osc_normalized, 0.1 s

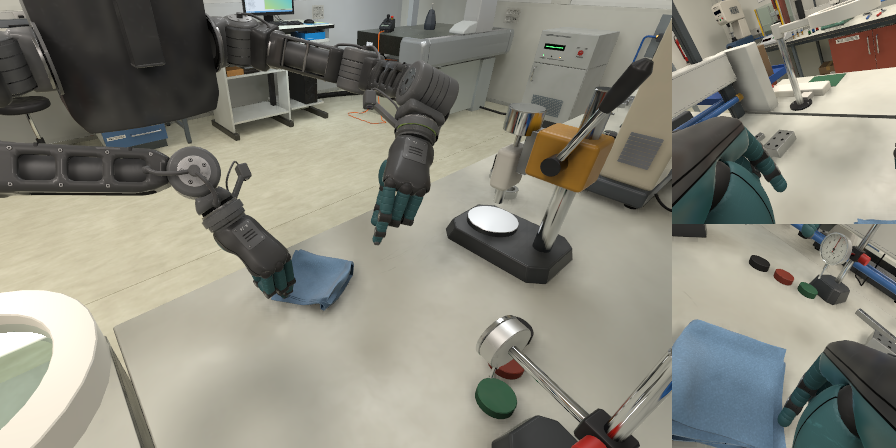R 584 -9 22, -2 11 -99, 97 23 1, 11, tips 15 28 124, 15 66 125, 6 43 74, -10 40 66. L 685 120 144, -6 -32 -94, -73 67 -18, 30, tips 15 -16 124, 15 -78 126, 6 -43 74, -10 -40 66. Camera 985 -206 450, -64 52 -57, 63 78 0

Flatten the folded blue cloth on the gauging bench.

[0.001, -0.004, -0.023, 0.000, 0.000, 0.000, 0.76, 0.000, 0.000, 0.000, 0.000, 0.000, 0.000, 0.000, 0.000, 0.000, 0.000, 0.000, 0.000, 0.000, 0.000, 0.000, 0.000, 0.000, 0.000, 0.38, 0.000, 0.000, 0.000, 0.000, 0.000, 0.000, 0.000, 0.000, 0.000, 0.000, 0.000, 0.000]
